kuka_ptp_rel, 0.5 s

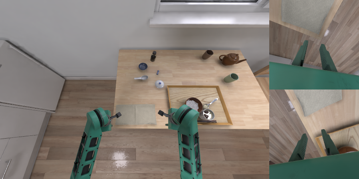R joints -3 -51 53 106 125 142 46, 280 -218 102, -3 1 -100, 99 -14 -3, 45. L joints -14 -53 56 102 131 135 63, 270 164 85, -4 -1 -100, -99 -15 4, 38. Torso joints 425. Base. Head 0 69. Camera 256 0 742, 36 0 -93, 0 -100 0

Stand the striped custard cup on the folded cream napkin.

R: PTP_REL {A1 18.59, A2 2.96, A3 6.55, A4 -6.70, A5 -3.80, A6 4.44, A7 -11.83}
R: GRIP(70.3)
L: PTP_REL {A1 9.39, A2 -2.29, A3 3.26, A4 3.35, A5 -4.99, A6 6.76, A7 -3.38}
SET_torso({t1 -2.0})
